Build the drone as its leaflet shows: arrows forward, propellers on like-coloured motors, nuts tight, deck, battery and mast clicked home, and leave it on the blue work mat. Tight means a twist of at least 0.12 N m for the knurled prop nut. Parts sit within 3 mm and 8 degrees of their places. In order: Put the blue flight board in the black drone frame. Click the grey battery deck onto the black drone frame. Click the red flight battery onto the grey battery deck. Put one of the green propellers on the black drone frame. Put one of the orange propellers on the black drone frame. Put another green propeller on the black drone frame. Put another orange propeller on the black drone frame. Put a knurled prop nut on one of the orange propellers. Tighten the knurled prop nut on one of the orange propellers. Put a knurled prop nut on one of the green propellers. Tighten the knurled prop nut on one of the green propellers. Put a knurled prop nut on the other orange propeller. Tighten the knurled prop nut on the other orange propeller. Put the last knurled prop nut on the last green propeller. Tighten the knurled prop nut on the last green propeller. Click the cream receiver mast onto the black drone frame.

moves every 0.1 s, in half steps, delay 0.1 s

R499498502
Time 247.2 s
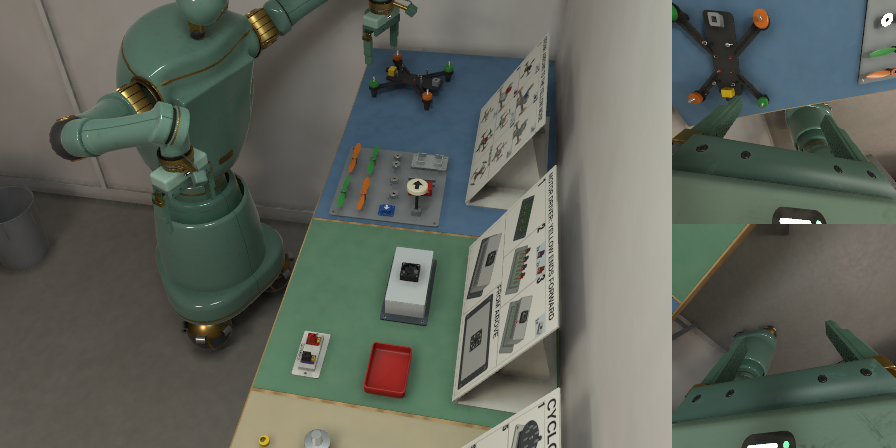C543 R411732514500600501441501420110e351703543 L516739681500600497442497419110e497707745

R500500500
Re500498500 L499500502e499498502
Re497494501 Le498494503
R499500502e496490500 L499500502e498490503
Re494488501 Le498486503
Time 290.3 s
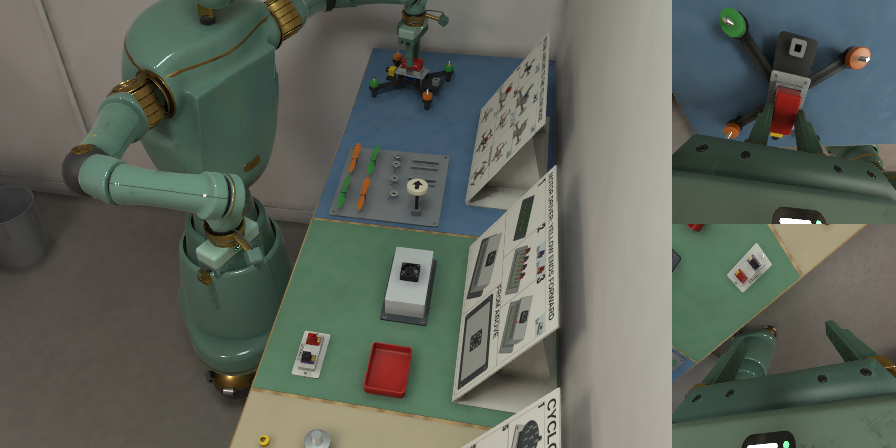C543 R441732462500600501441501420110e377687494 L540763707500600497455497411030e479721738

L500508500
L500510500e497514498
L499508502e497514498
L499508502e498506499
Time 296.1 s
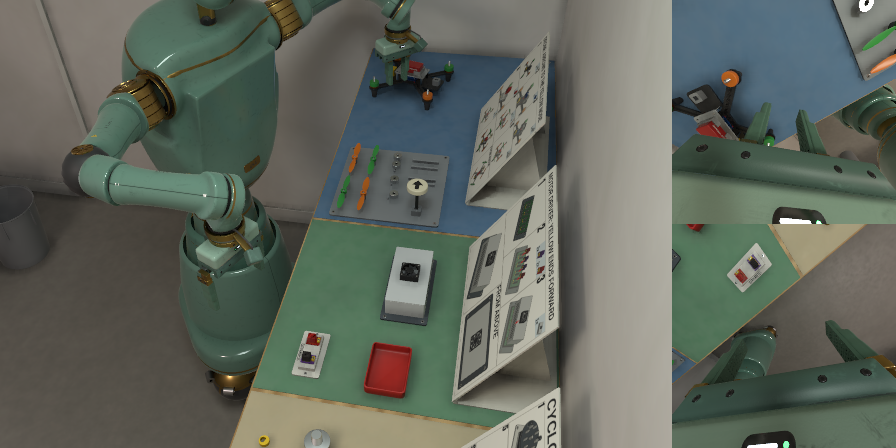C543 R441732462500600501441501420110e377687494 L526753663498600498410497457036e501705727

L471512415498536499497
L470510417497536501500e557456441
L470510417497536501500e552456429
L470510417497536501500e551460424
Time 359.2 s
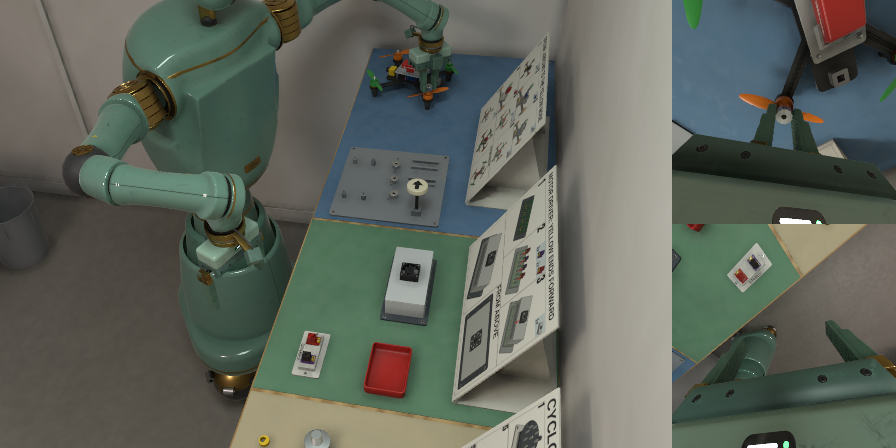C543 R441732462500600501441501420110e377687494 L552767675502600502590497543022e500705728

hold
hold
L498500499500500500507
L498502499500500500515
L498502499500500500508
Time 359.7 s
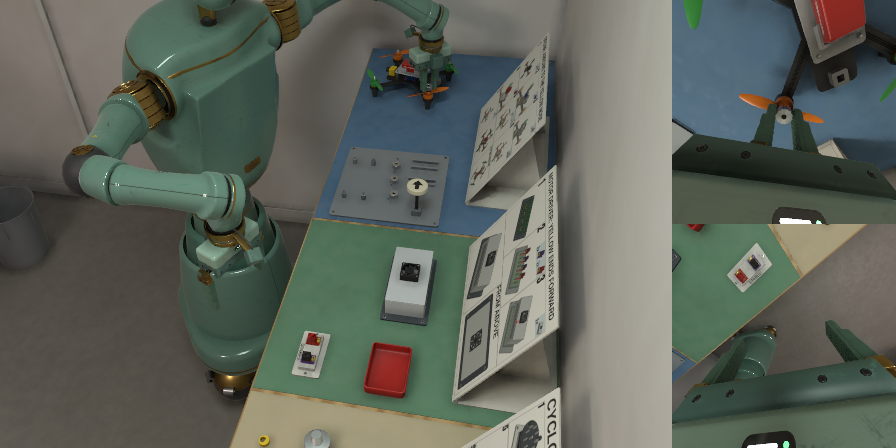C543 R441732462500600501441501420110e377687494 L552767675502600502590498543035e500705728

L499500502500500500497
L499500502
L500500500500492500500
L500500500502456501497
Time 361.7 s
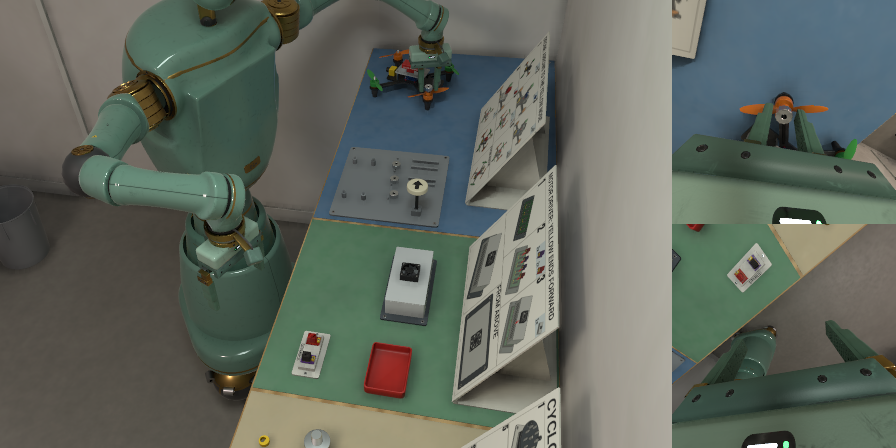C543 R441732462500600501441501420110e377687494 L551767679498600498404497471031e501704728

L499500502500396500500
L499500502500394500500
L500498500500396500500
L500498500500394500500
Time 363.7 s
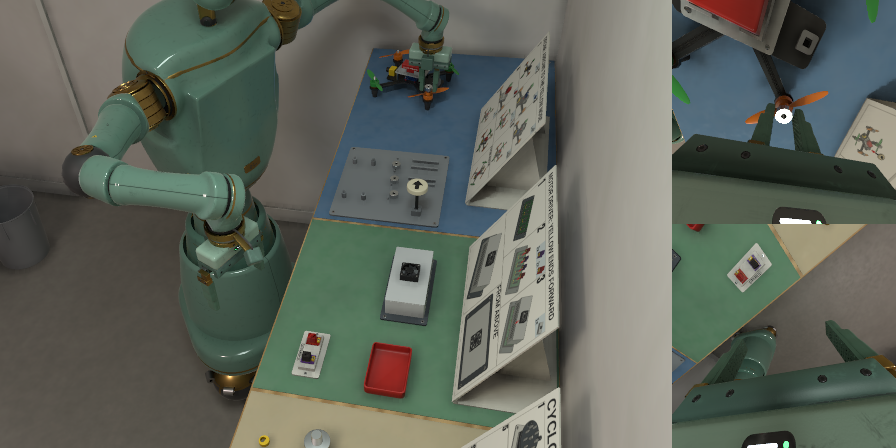C543 R441732462500600501441501420110e377687494 L551767675503600501596498471023e501703727

L499498502500500500497e497508501
hold
hold
hold
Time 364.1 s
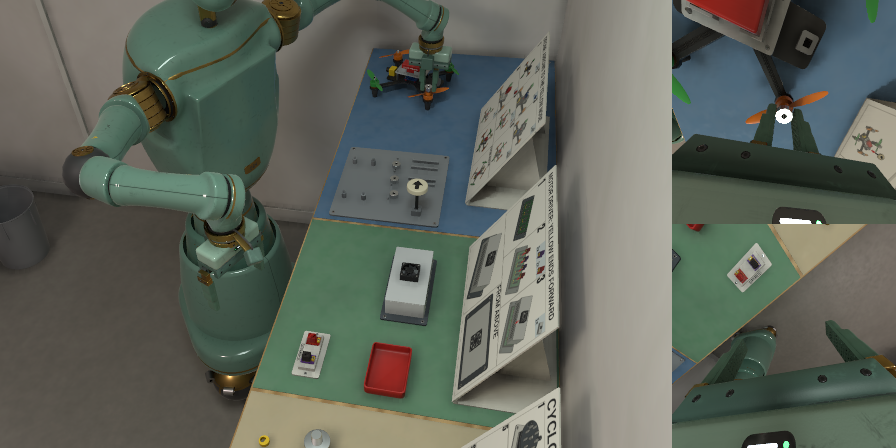C543 R441732461500600501441501420110e377687494 L551767675503600501596498471022e501704728

hold
hold
L498500499500516500500
L498500499500536500500
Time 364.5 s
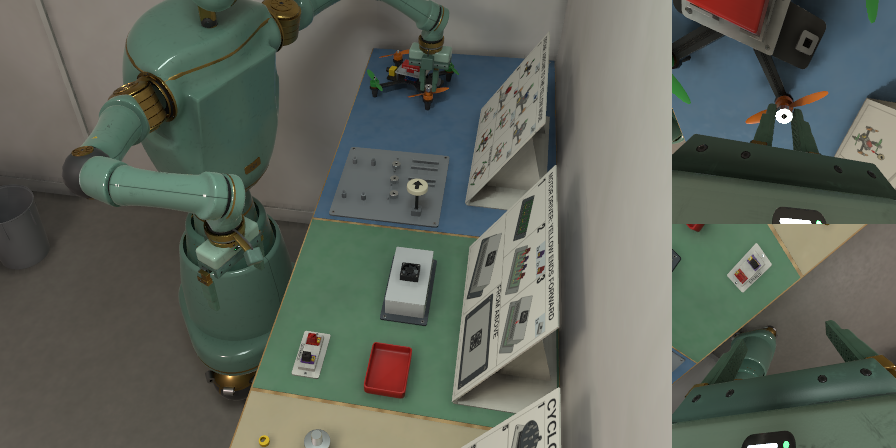C543 R441732462500600501441501420110e377687494 L551767675503600501594497467022e501704728

L498500499500560500500
L500500500500578500500
L500500500500586500500
L500500500500590500500
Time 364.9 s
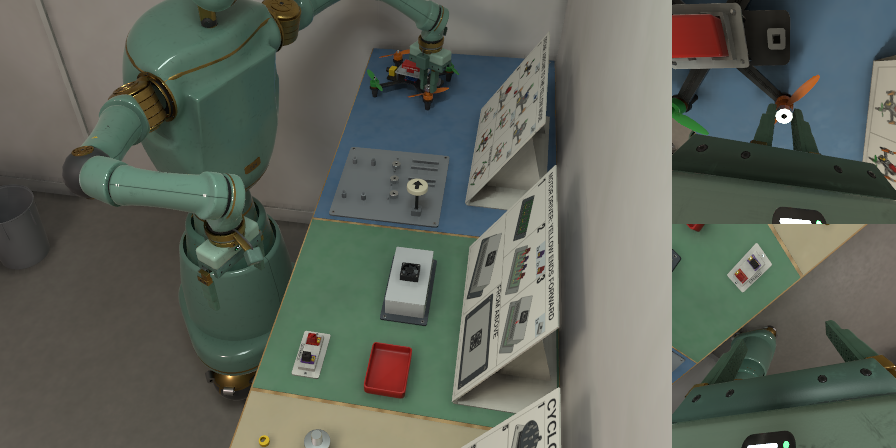C543 R440732462500600501441501419110e377687494 L550767675503600499564497423022e501704728

L500500500500592500500
L500500500500588500500
L500500500500588500500
L500500500500590500500
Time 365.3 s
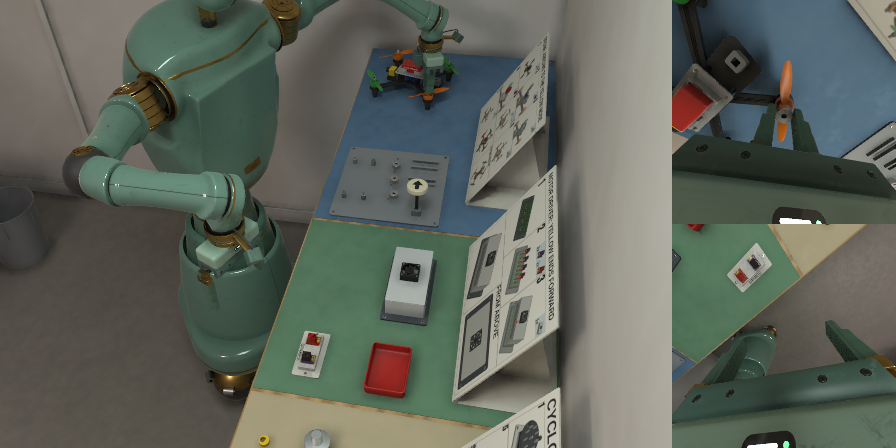C543 R440732462500600501441501419110e377687494 L549767677502600498502497400022e501704728

L500500500500592500500
L498500499500584500500
L498500499500552500500
L498500499500518500500
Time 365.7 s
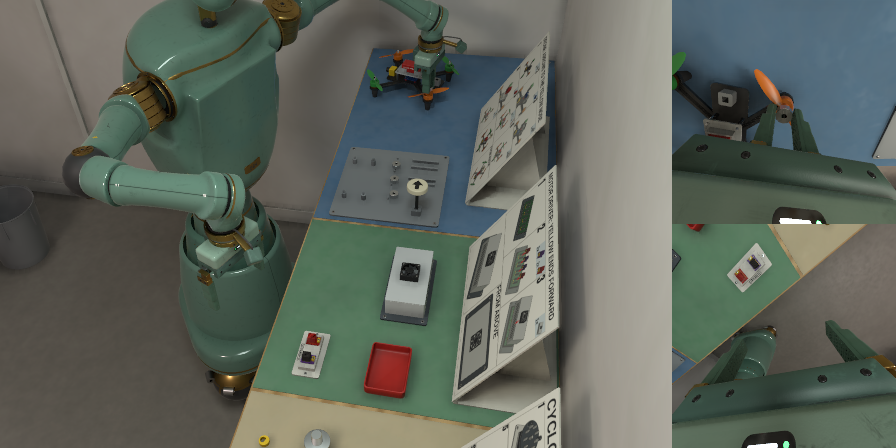C543 R441732462500600501441501420110e377687494 L550767678500600497448498414022e501704728

hold
hold
L500500500499516502500
L500500500499534502500
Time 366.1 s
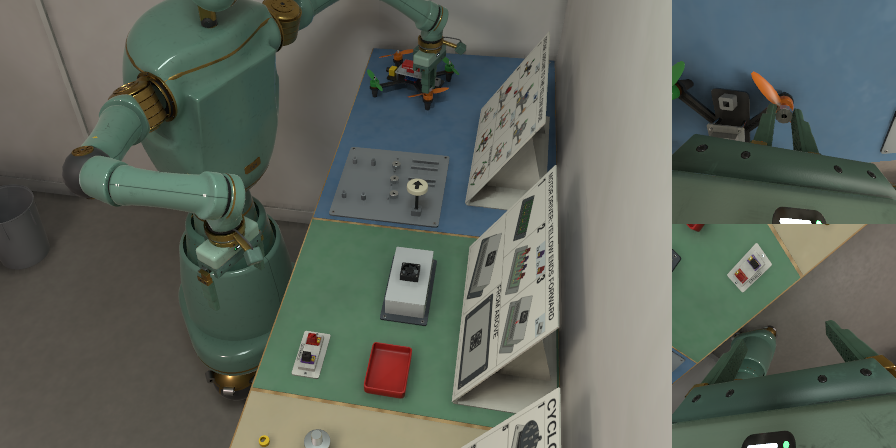C543 R441732462500600501441501420110e377687494 L550767678500600497443497418022e501704728

L500500500500558500500
L500500500500578500500
L498500499500588500500
L498500499500590500500
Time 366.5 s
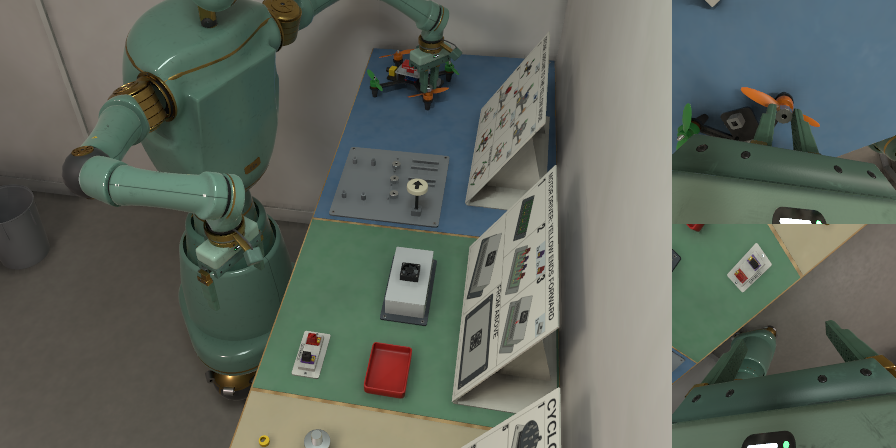C543 R441732462500600501441501420110e377687494 L551767679498600497409497459022e501704728

L498500499500588500500
L498500499500588500500
L498500499500590500500
L498500499500590500500
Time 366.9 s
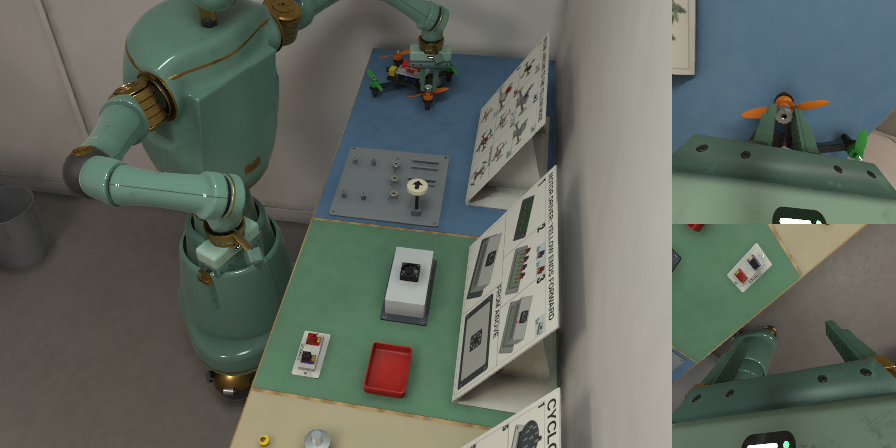C543 R441732462500600501441501420110e377687494 L552767679497600499403497525022e501703728

L498500499500590500500
L497500501500584500500
L497500501500552500500
L499500502500518500500
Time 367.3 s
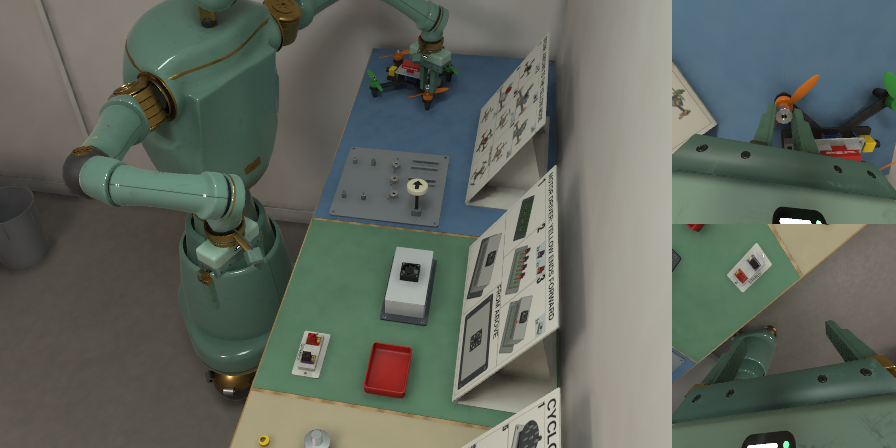C543 R441732462500600501441501420110e377687494 L553767678497600501429497571022e501703728

hold
hold
L500500500500514500500
L498500499499534502500
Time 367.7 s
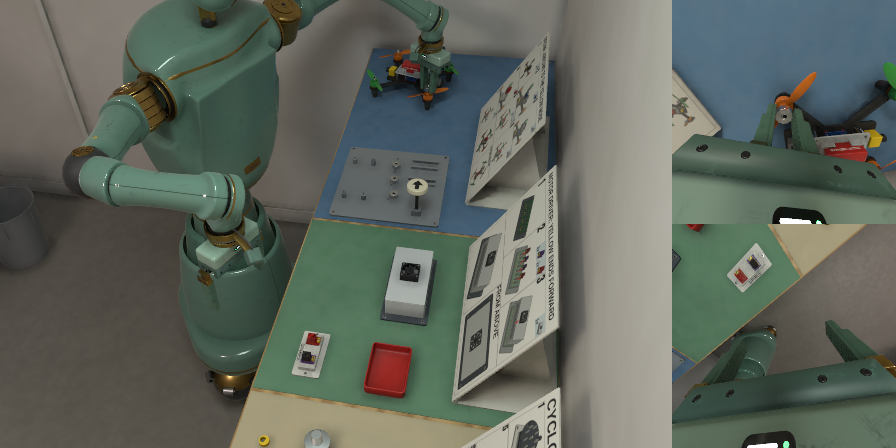C543 R441732462500600501441501420110e377687494 L553767678497600501433497574022e501703728

L499500502499558502500
L499500502500578500500
L499500502500588500500
L499500502500590500500
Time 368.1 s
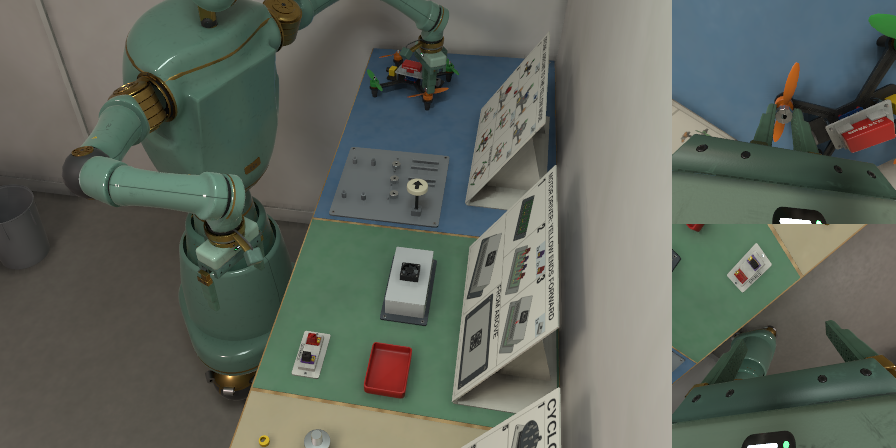C543 R440732462500600501441501420110e377687494 L554767677497600503483497598022e501703728

L500500500500590500500
L500500500500592500500
L500500500498590499500
L499500502498588499500
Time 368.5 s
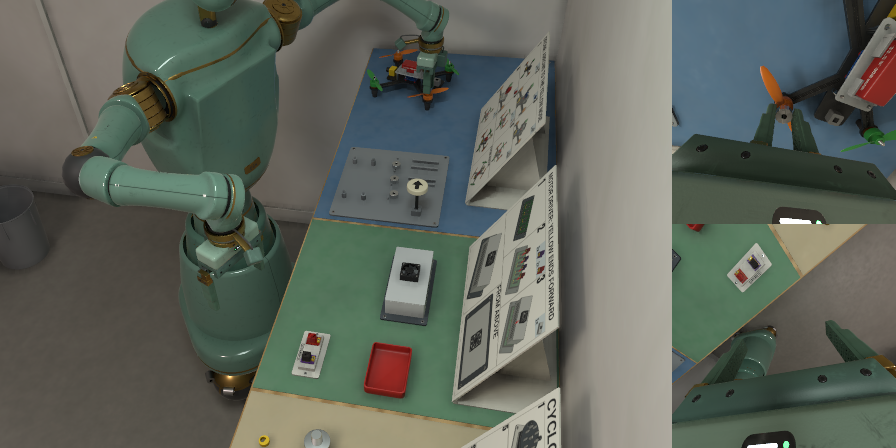C543 R441732462500600501441501419110e377687494 L553767675500600503548497587022e501703728

L499500502500590500500
L499500502500584500500
L499500502500554500500
hold
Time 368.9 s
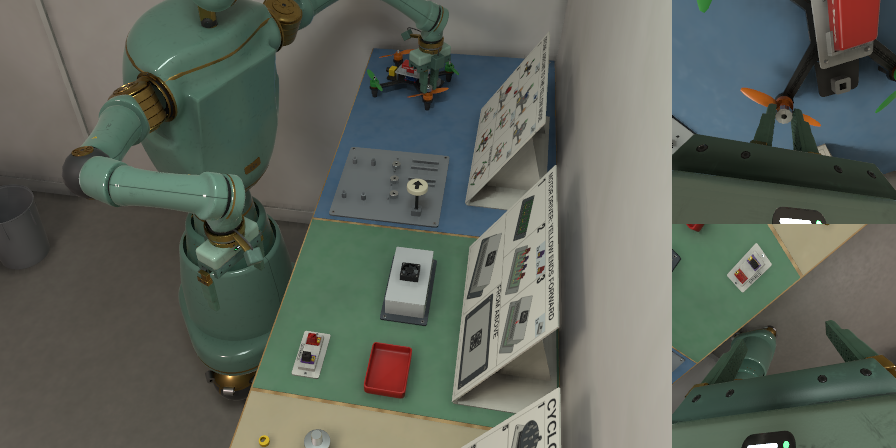C543 R441732462500600501441501420110e377687494 L553767675502600503586497550022e501703728

hold
hold
L499500502500500500508
hold
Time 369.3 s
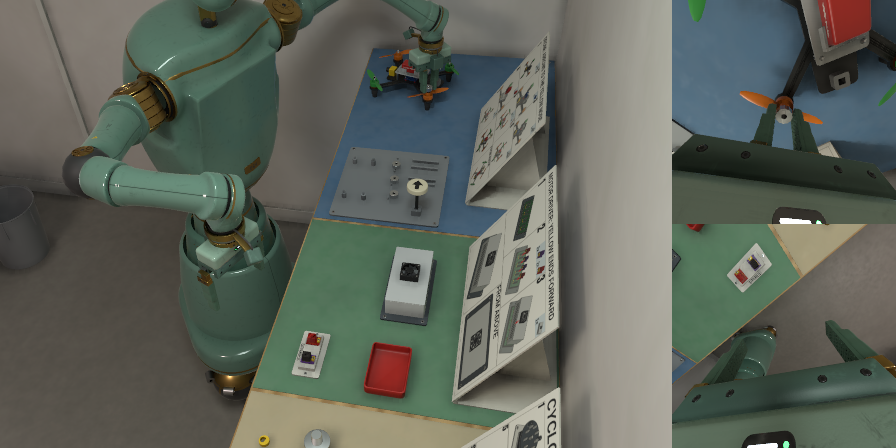C543 R441732462500600501441501420110e377687494 L552767675502600503588497547031e501703728

hold
hold
L500498500500476500500
L500498500500434500500
L500498500500406500500
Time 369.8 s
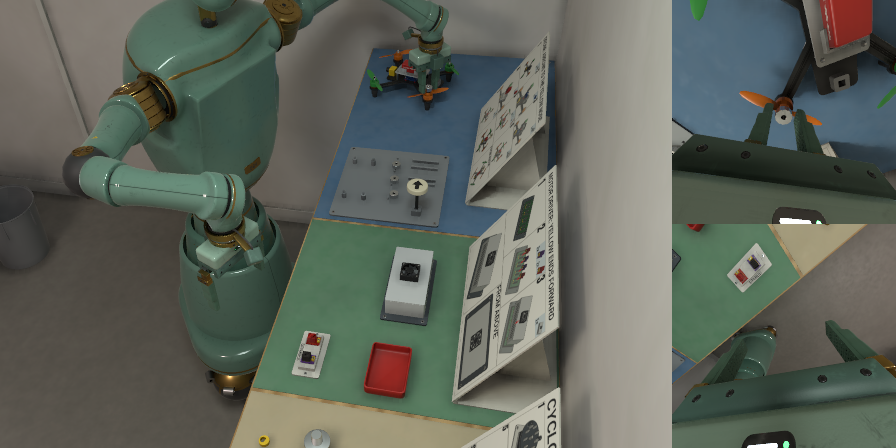C543 R441732462500600501441501419110e377687494 L553767675501600503581497559030e501703728

L500500500500398500500
L498500499500398500500
L498498499500396500500
L499500502500396500500
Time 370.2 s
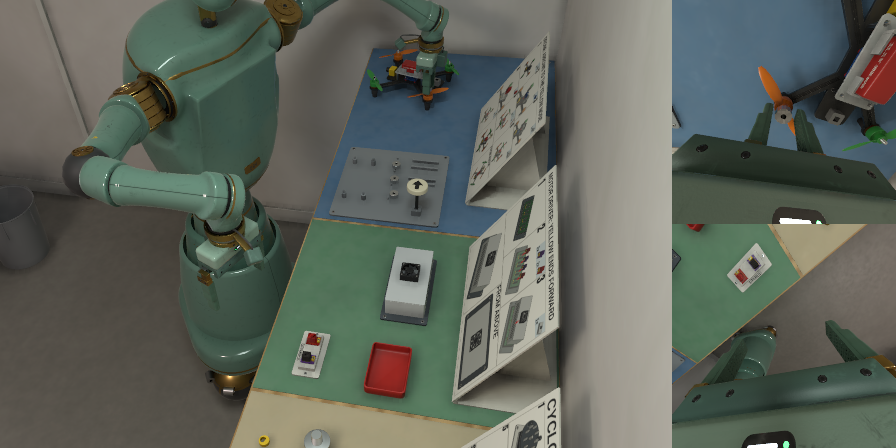C543 R441732462500600501441501420110e377687494 L554767676499600503517497598030e501703728

L500500500500396500500
L500498500500396500500
L500498500500396500500
L500498500500394500500
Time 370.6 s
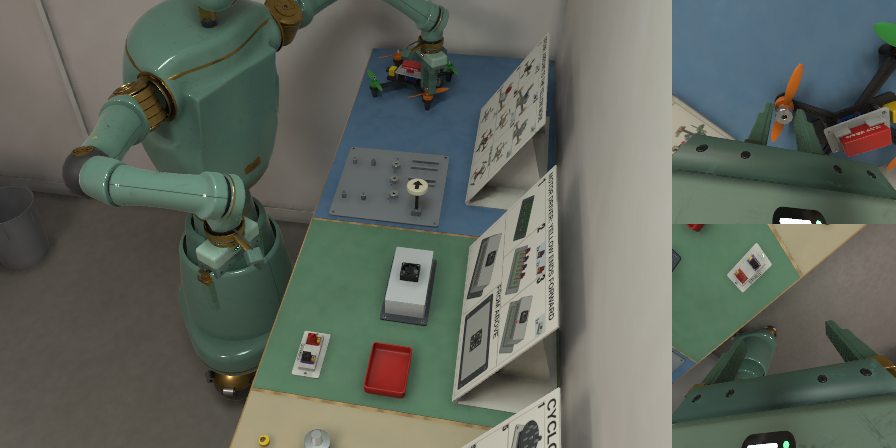C543 R441732462500600501441501420110e377687494 L554767678497600501442497582030e501702728

L499500502500396500500
L499500502500396500500
L499500502500396500500
L500500500500396500500
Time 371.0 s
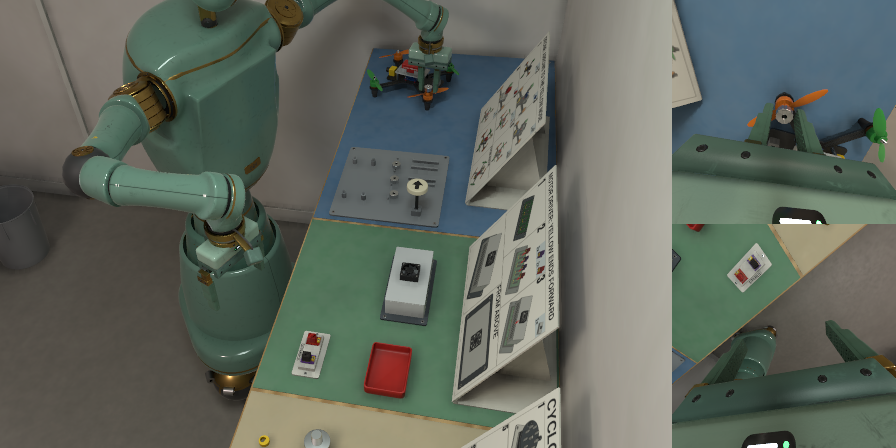C543 R441732462500600501441501420110e377687494 L552768679497600499401497517030e501702728

L500498500500398500500
L497500501499396502500
L497500501499396502500
L499498502500396500500
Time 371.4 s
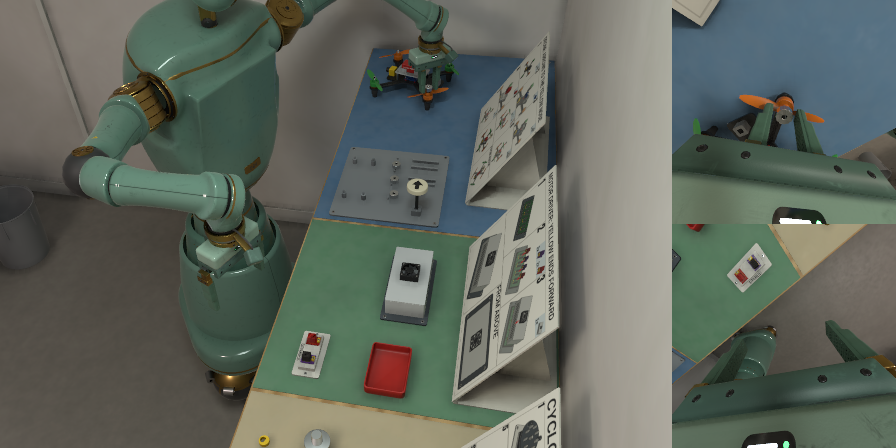C543 R441732462500600501441501420110e377687494 L550768679499600497418497443030e501702728

L500498500500396500500
L500500500500396500500
L500500500500396500500
L500498500500394500500
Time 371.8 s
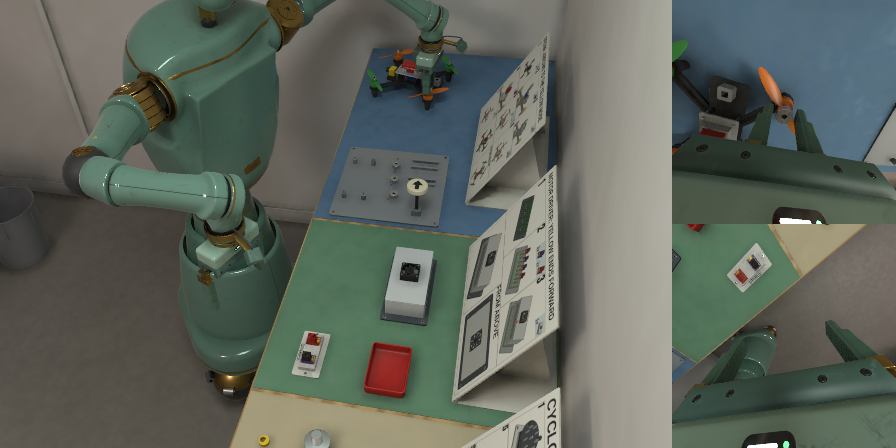C543 R441732462500600501441501420110e377687494 L549768677501600497483497402030e501702727

L499498502500396500500
L497500501500398500500
L498500499500396500500
L500498500500396500500
